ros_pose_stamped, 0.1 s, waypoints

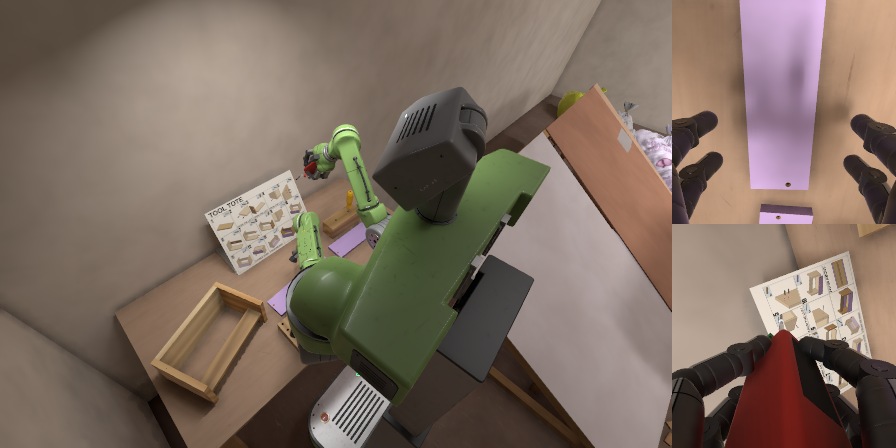R 578 -275 452, 64 -8 -76, -68 38 -62, 19, tips 21 -16 145, 18 19 146, -18 16 145, -18 -16 145. L 472 -134 93, 0 0 -100, 100 -2 0, 103, tips 19 59 147, 18 -59 147, -18 -59 147, -18 59 147. Base. Camera -69 385 1158, 42 -53 -74, -76 -65 3
right_pose: {position: {x: 0.5775, y: -0.2749, z: 0.4522}, orientation: {x: -0.509, y: 0.788, z: -0.221, w: 0.267}}
right_gripper: {position: 0.0189}
right_thumb: {thumb_x: 0.0208, thumb_y: -0.0162, thumb_z: 0.1446}
right_index: {index_x: 0.0184, index_y: 0.0187, index_z: 0.1460}
right_middle: {middle_x: -0.0184, middle_y: 0.0156, middle_z: 0.1450}
right_ring: {ring_x: -0.0184, ring_y: -0.0163, ring_z: 0.1452}
left_pose: {position: {x: 0.4721, y: -0.1340, z: 0.0934}, orientation: {x: 0.715, y: 0.699, z: -0.001, w: 0.000}}
left_gripper: {position: 0.1027}
left_thumb: {thumb_x: 0.0187, thumb_y: 0.0593, thumb_z: 0.1469}
left_index: {index_x: 0.0184, index_y: -0.0594, index_z: 0.1465}
left_middle: {middle_x: -0.0184, middle_y: -0.0591, middle_z: 0.1467}
left_ring: {ring_x: -0.0184, ring_y: 0.0591, ring_z: 0.1468}
base: {forward: 0.0000, left: 0.0000, turn_left: 0.000}

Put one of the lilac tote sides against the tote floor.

right_pose: {position: {x: 0.5762, y: -0.2751, z: 0.4534}, orientation: {x: -0.511, y: 0.788, z: -0.218, w: 0.265}}
right_gripper: {position: 0.0040}
right_thumb: {thumb_x: 0.0178, thumb_y: 0.0159, thumb_z: 0.1256}
right_index: {index_x: 0.0204, index_y: -0.0313, index_z: 0.1100}
right_middle: {middle_x: -0.0164, middle_y: -0.0314, middle_z: 0.1090}
right_ring: {ring_x: -0.0164, ring_y: 0.0307, ring_z: 0.1102}
left_pose: {position: {x: 0.4717, y: -0.1339, z: 0.0934}, orientation: {x: 0.712, y: 0.702, z: -0.002, w: 0.002}}
left_gripper: {position: 0.1032}
left_thumb: {thumb_x: 0.0188, thumb_y: 0.0595, thumb_z: 0.1469}
left_index: {index_x: 0.0184, index_y: -0.0598, index_z: 0.1464}
left_middle: {middle_x: -0.0184, middle_y: -0.0594, middle_z: 0.1467}
left_ring: {ring_x: -0.0184, ring_y: 0.0591, ring_z: 0.1467}
base: {forward: -0.0003, left: -0.0002, turn_left: -0.001}
